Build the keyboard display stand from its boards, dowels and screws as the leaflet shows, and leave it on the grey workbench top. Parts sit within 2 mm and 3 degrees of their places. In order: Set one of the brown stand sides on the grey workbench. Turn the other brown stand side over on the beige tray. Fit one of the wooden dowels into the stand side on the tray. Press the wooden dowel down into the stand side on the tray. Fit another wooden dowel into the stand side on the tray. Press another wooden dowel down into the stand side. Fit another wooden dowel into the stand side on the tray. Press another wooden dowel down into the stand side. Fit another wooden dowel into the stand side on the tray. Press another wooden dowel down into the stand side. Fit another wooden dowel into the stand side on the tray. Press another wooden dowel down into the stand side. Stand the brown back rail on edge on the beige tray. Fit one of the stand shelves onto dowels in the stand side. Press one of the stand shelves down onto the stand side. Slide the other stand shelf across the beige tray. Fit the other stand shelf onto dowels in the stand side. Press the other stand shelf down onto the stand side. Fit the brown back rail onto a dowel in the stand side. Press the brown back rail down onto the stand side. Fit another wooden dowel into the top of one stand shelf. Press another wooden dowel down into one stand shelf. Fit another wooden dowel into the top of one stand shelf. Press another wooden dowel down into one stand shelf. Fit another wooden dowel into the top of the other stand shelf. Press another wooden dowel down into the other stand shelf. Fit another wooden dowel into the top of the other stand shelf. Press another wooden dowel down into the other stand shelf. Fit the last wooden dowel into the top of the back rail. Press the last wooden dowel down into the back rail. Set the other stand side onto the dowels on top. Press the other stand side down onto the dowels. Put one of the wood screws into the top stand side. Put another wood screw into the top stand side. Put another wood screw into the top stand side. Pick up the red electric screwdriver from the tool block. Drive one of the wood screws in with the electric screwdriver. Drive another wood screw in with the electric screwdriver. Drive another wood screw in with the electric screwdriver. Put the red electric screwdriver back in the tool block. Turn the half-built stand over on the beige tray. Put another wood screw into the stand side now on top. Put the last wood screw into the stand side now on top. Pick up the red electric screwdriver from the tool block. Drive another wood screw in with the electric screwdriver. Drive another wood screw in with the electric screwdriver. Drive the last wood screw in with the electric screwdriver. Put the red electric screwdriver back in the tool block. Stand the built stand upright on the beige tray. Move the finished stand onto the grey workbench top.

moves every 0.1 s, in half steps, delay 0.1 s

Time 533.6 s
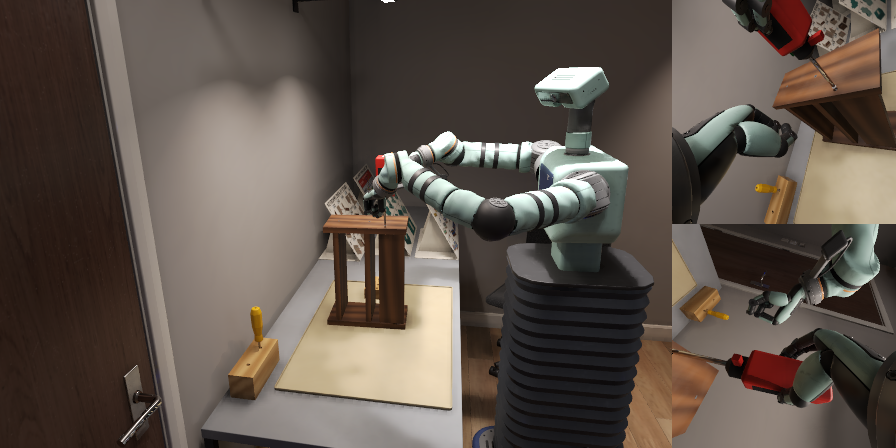C518 R534583601421550536450482416032t494518601i517560605m506565605e599579675 L523607572497600504563505422000t529446586i517465553m505467553e583584499

hold
R497518510
hold
R497518510
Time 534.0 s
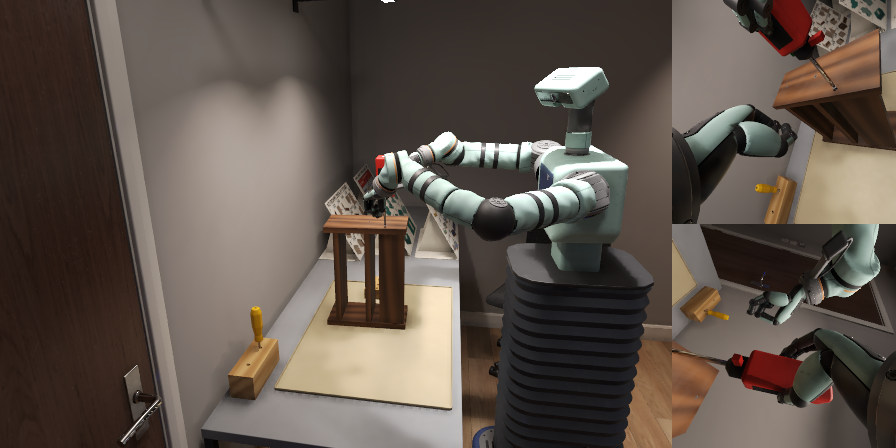C518 R535583600421551536450482416032t494518601i517560605m506565605e599579675 L523607572497600504563505422000t529446586i517465553m505467553e583584499

hold
R495518509
hold
hold
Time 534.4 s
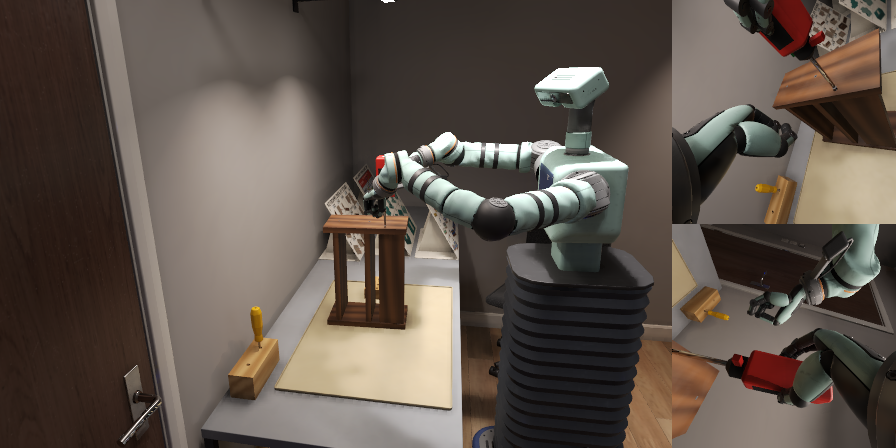C518 R534583600421551536450482415032t494518601i517560605m506565605e599579675 L523607572497600504563505422000t529446586i517465553m505467553e583584499

R497518512
hold
hold
hold
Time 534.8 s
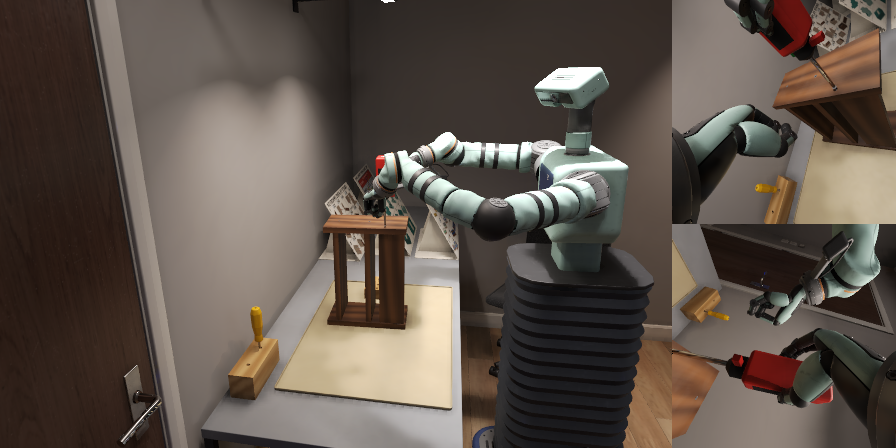C518 R535583600421551535450482415032t494518601i518560605m506565605e599579675 L523607572497600504563505422000t529446586i517465553m505467553e583584499

R497522510
R497526510
hold
hold
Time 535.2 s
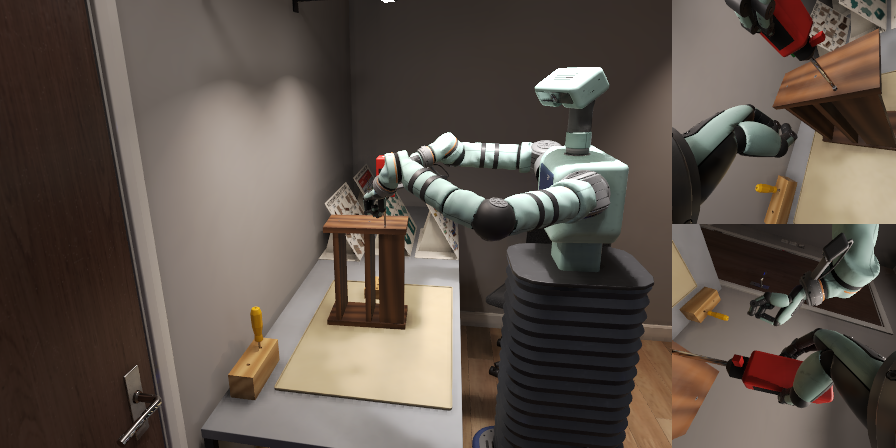C518 R535583600421550535450481415032t493518601i517560605m506565605e599579675 L523607572496600504563505422000t529446586i517465553m505467553e583584499

R492526512
hold
hold
hold
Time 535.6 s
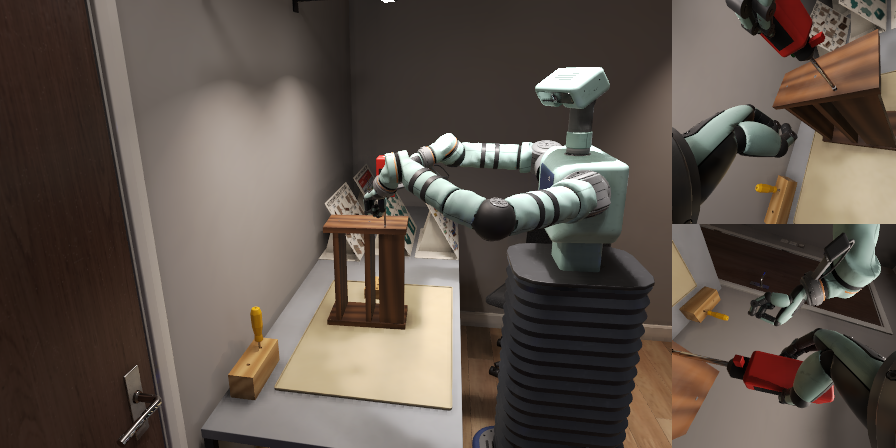C518 R535584600421550535450481415032t492518600i517560605m506565605e599579675 L523607572496600504563505422000t529446586i517465553m505467553e583584499

hold
hold
hold
R495526511
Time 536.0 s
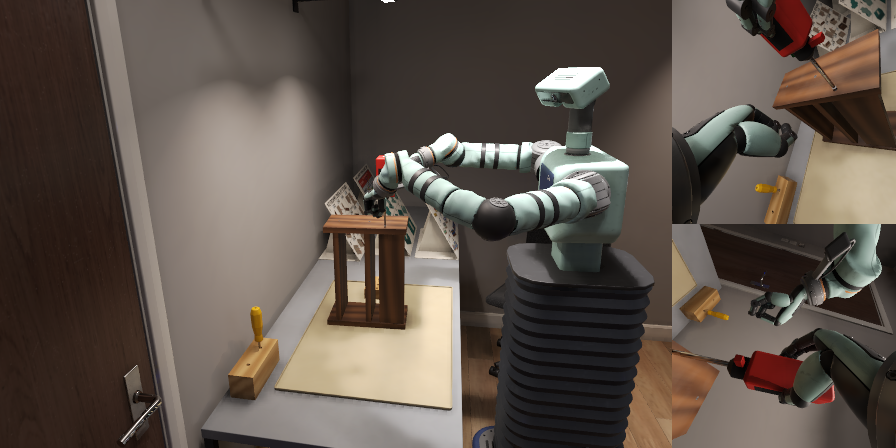C518 R535584600421550536450481416032t492518600i517560605m506565605e599579675 L523607572496600504563505422000t529446586i517465553m505467553e583584499

hold
hold
hold
hold
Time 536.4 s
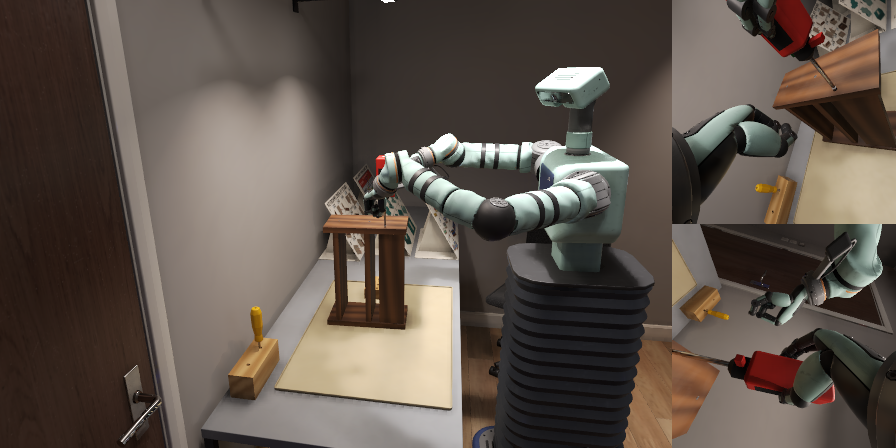C518 R535584600421550536449481416032t492518600i517560605m506565605e599580675 L523607572496600504563505422000t529446586i517465553m505467553e583584499

hold
R495526511
hold
R495526511
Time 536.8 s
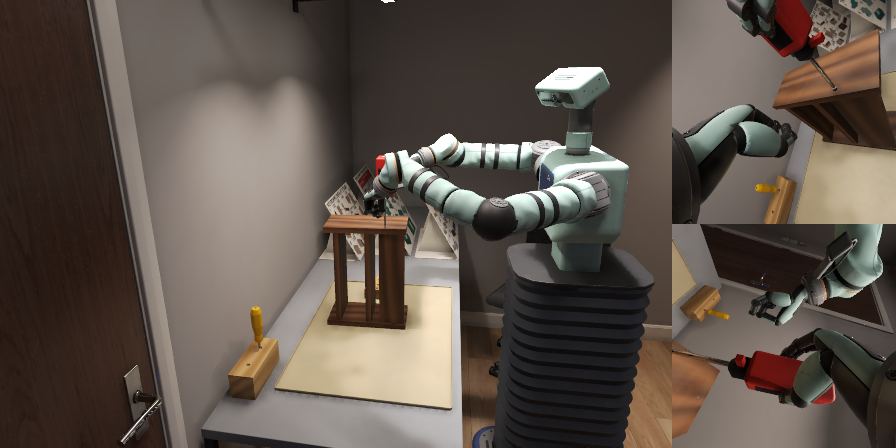C518 R535584600421550536449481416032t492518600i517560605m506565605e599580675 L523607572496600504563505422000t529446586i517465553m505467553e583584499

hold
hold
hold
R495526511
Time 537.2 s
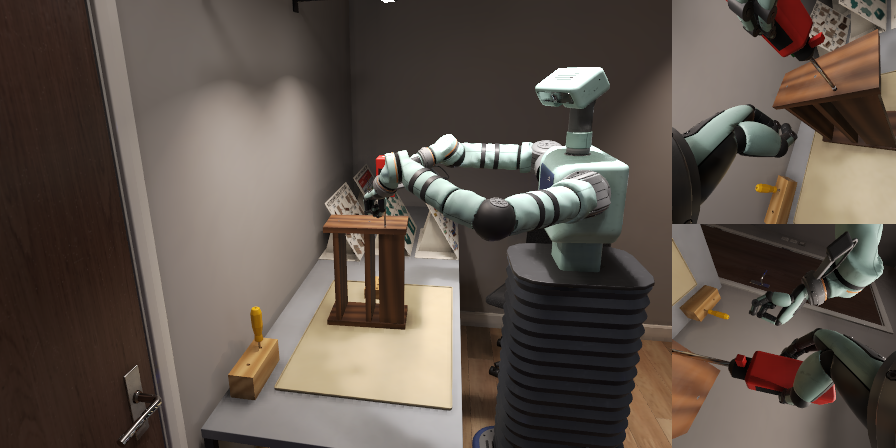C518 R535584600421550536449481416032t492518600i517560605m506565605e599580675 L523607572496600504563505422000t529446586i517465553m505467553e583584499

hold
R495526511
hold
hold
R495526511
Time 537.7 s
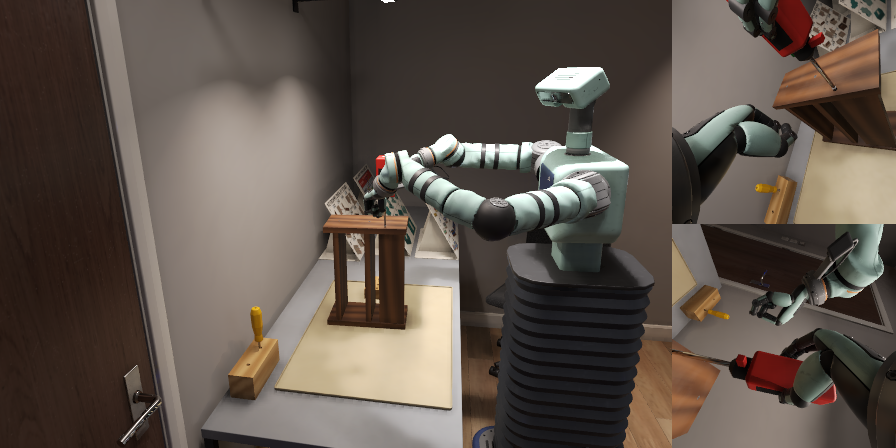C518 R535584600421550536449481416032t492518600i517560605m506565605e599580675 L523607572496600504563505422000t529446586i517465553m505467553e583584499

hold
hold
hold
hold
hold
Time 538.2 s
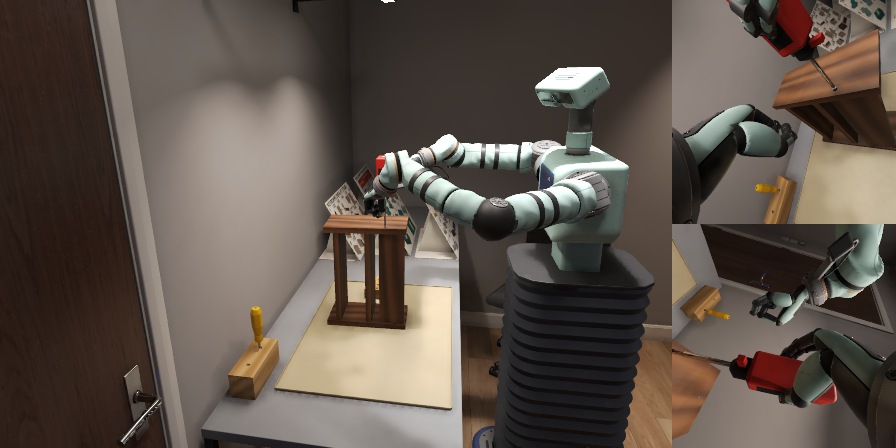C518 R535584600421550536449481416032t492518600i517560605m506565605e599580675 L523607572496600504563505422000t529446586i517465553m505467553e583584499

R495526511
hold
hold
hold
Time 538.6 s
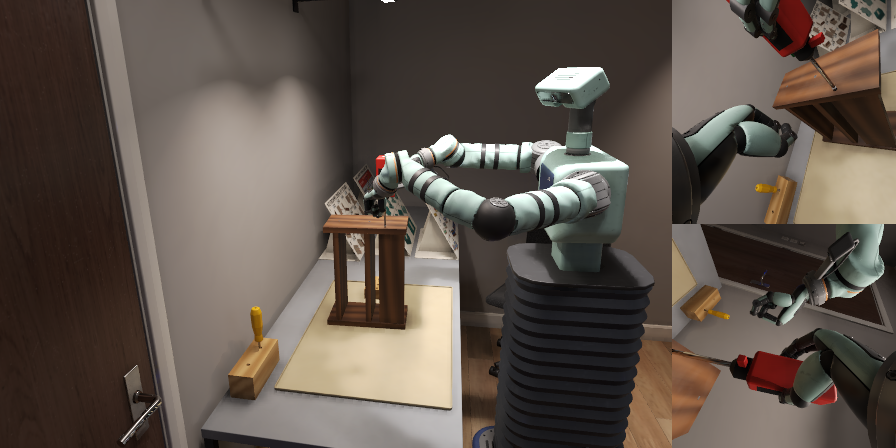C518 R535585600421550536449481416032t492518600i517560605m506565605e599580675 L523607572496600504563505422000t529446586i517465553m505467553e583584499

R493526510
hold
R495526511
hold
R495528511
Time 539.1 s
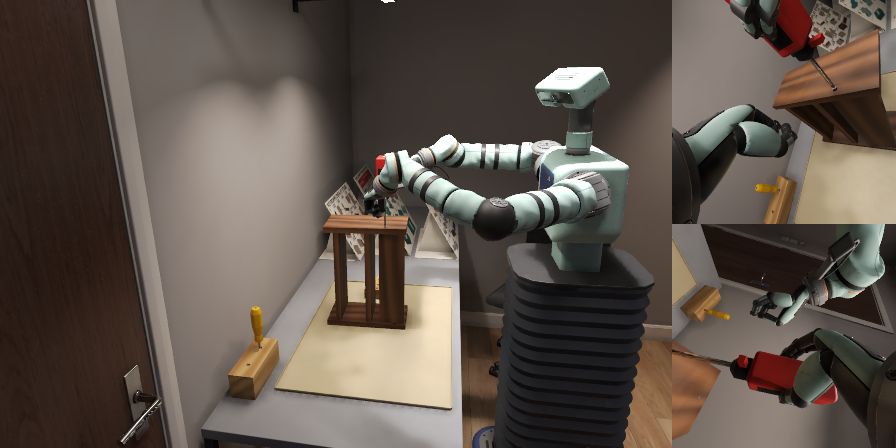C518 R535585600421550536449481416032t492518600i517560605m506565605e599580675 L523607572496600504563505422000t529446586i517465553m505467553e583584499

hold
hold
hold
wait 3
R494528513
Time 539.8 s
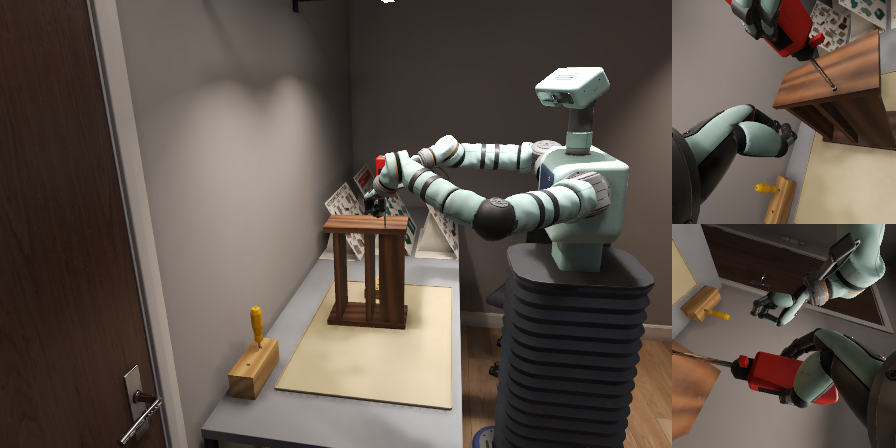C518 R535585600421550536449481416031t492519600i517560605m505565605e599580674 L523607572496600504563505422000t529446586i517465553m505467553e583584499

hold
hold
R493528510
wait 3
R492530512
hold
hold
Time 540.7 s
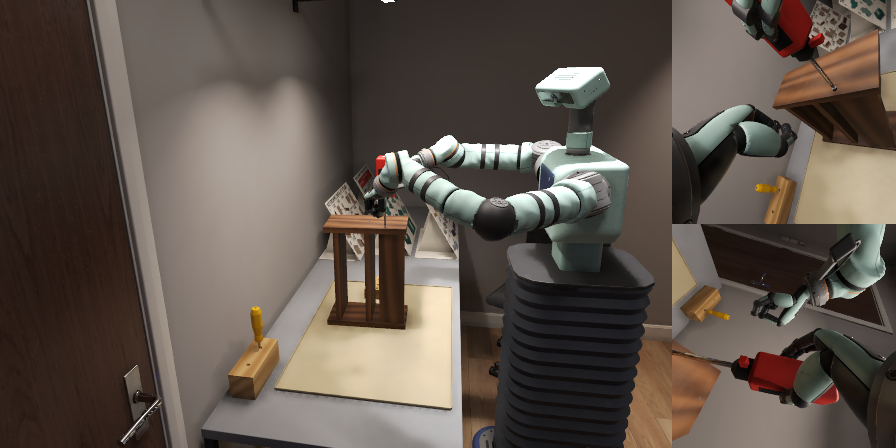C518 R535585600421550536449481416031t491519600i517560605m505565605e599581675 L523607572496600504563505422000t529446586i517465553m505467553e583584499

hold
hold
R497518512
R499506512
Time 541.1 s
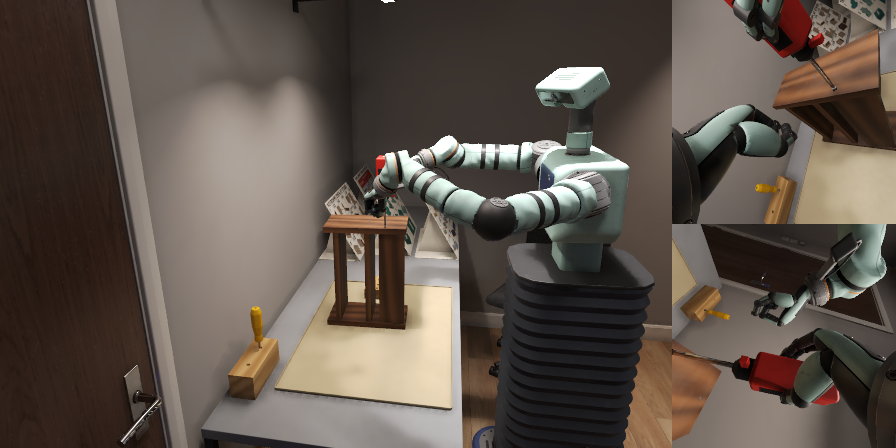C518 R535585600421550536449481416031t491519600i517560605m505565605e599581675 L523607572496600504563505422000t529446586i517465553m505467553e583584499

R499500510
R502496509
hold
R507498504
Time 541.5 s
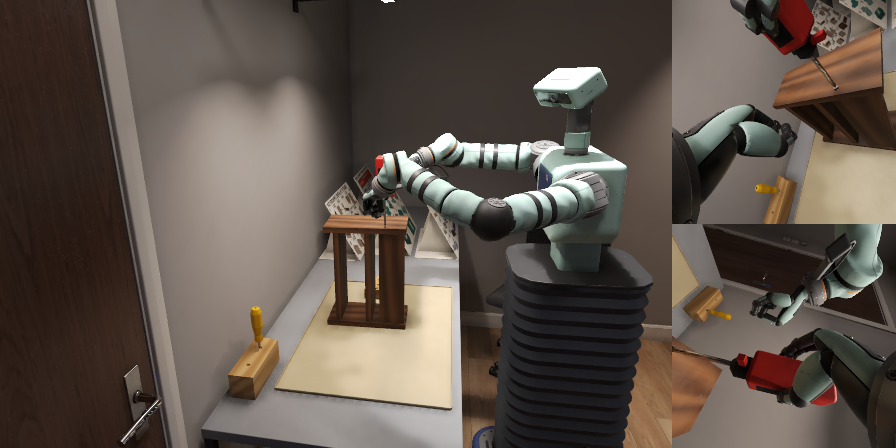C518 R534584601422551537449483416032t495517601i518560605m507564605e599579675 L522607573497600504563505422000t529446586i517465553m505467553e583584499

hold
R505500504
Rt521549473i498462481m497478492
R503498505t519545480i498466485m497480494
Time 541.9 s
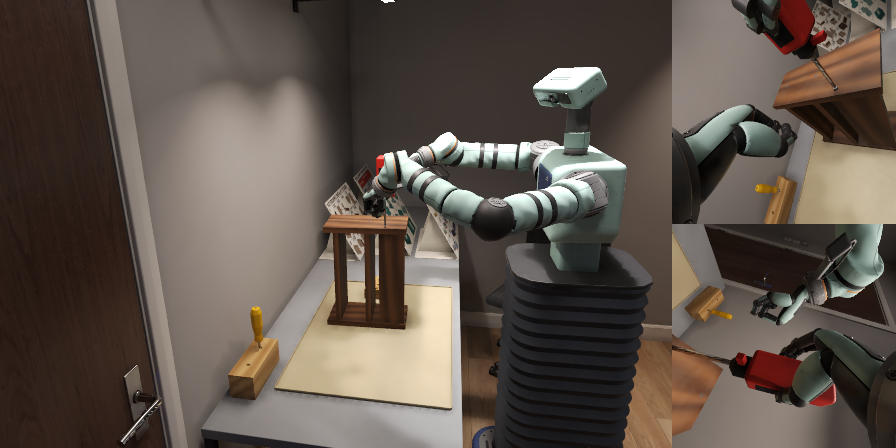C518 R535584601423551537449483416033t496517602i519560605m507564605e599579675 L523607572497600504563505422000t529446586i517465553m505467553e583584498

R503496505t517539485i498471488m498483495
Rt515533490i498475491m499485496
Rt513525495i498480494m499488497
Rt512518498i499485496m499491498
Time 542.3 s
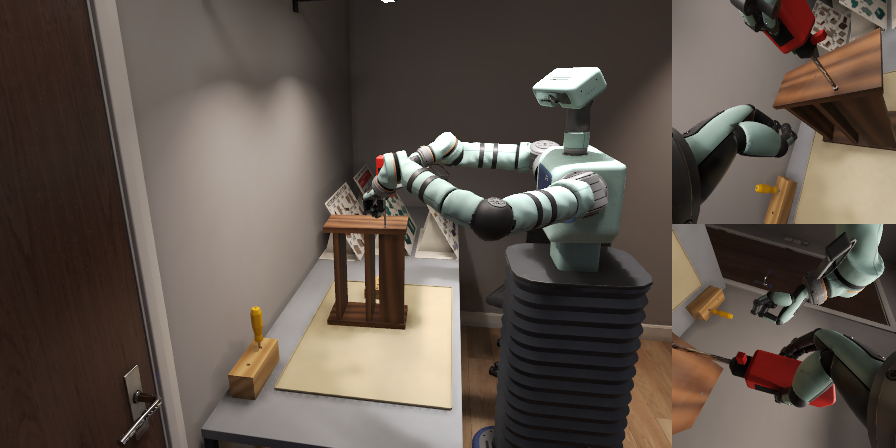C518 R535584602423551538448484416034t497516602i519560606m505565606e599579675 L522607573497600504563505422000t529446586i517465553m505467553e583584498

Rt511511500i500490498m499495499
Rt511510500i500492498m499496499
Rt511509501i499493499
Rt511509501i500494499
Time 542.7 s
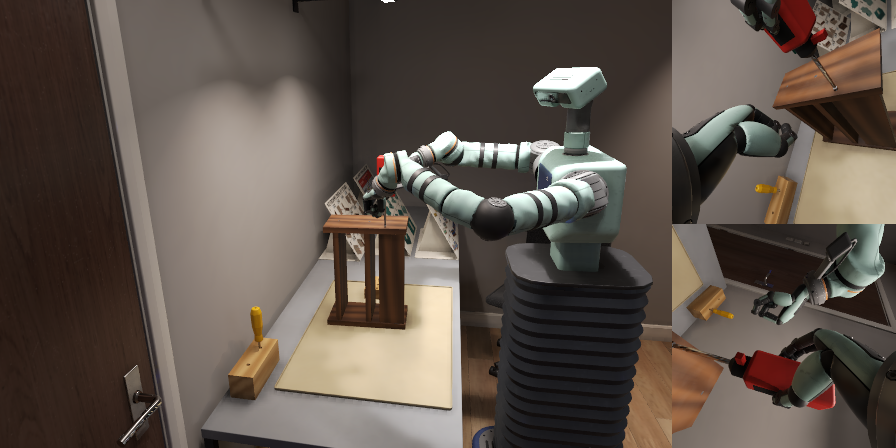C518 R535584602423551538448485416036t498513603i518560606m505564606e599578674 L523607573497600504563505422000t529446586i517465553m505467553e583584498

Rt511509501
Rt508515499i499493498
R501502502t508534491i499482494m500491497
R501504502t512550478i498470487m500484495
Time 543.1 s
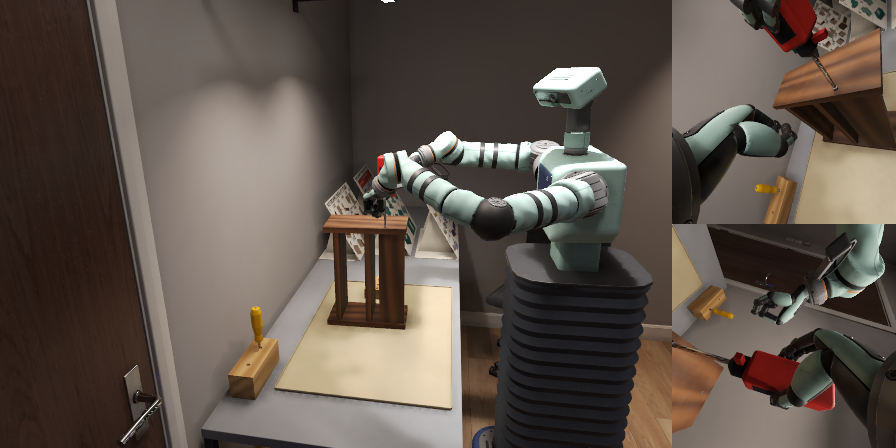C518 R535584602423551538448485416037t500512603i518559605m505563605e599578674 L523607573497600504563505422000t529446586i517465553m505467553e583584498

R501506502t517556468i498464481m500480492
R500508506t517554469m499479492
R501510511t518553470i498463481
R501514513m500478492
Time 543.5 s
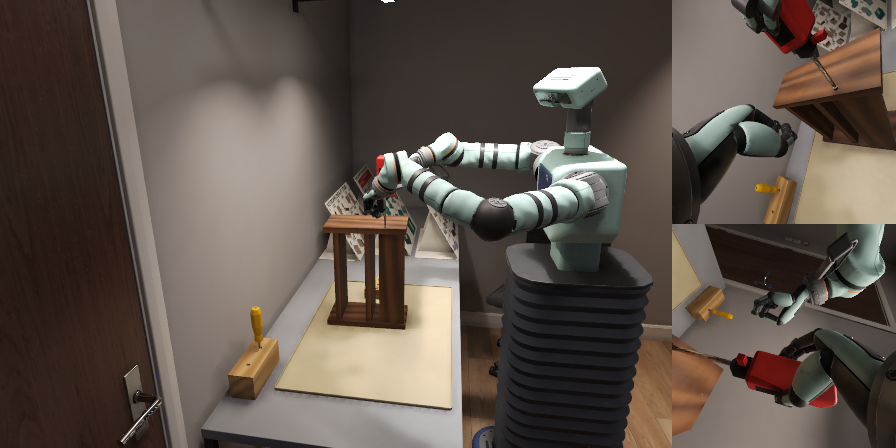C518 R535584601422551537449483416033t495516601i518559605m504564605e599579675 L523607572497600504563505422000t529446586i517465553m505467553e583584498

R499516512t520552471
R499520512t524551471i499461479m500476491
R496524513
R494526513
